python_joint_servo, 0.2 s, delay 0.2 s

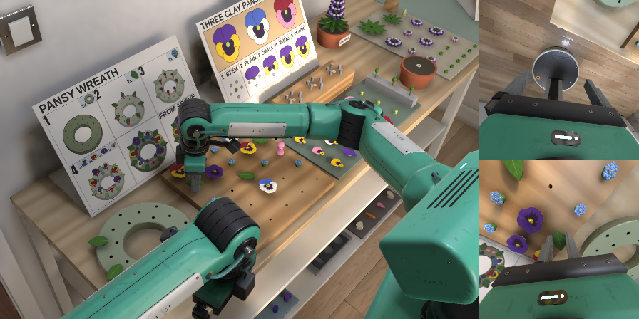R joints 65 45 -66 88 -108 94 5, 648 -301 54, 1 0 -100, -55 83 0, 25. L joints 93 21 -78 128 -80 99 -72, 359 21 231, -1 0 -100, 0 -100 0, 110. Torso joints 579. Base. Camera 144 382 1019, 34 -60 -72, -85 -53 4
right.servo_j([1.137, 0.778, -1.158, 1.535, -1.883, 1.645, 0.093])
right.gripper.move(0.025)
left.servo_j([1.618, 0.367, -1.357, 2.234, -1.388, 1.725, -1.256])
left.gripper.move(0.110)
torso.move(0.579)
base.move(0.000, 0.000, 0.000)

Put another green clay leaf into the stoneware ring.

right.servo_j([1.194, 0.705, -1.141, 1.490, -1.873, 1.710, 0.242])
right.gripper.move(0.000)
left.servo_j([1.618, 0.368, -1.357, 2.233, -1.388, 1.725, -1.257])
